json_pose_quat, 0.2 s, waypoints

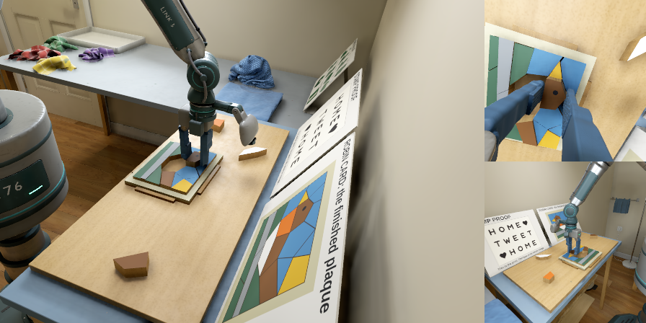R 446 348 55, 0 0 -100, 97 24 0, 36. Camera 887 -199 554, -41 71 -58, 83 55 9
{"arm": {"position": [0.446, 0.348, 0.055], "rotation": [0.001, 0.616, 0.788, 0.002], "gripper": 0.036}}

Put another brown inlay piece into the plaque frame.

{"arm": {"position": [0.447, 0.349, 0.054], "rotation": [0.001, 0.613, 0.790, 0.001], "gripper": 0.032}}
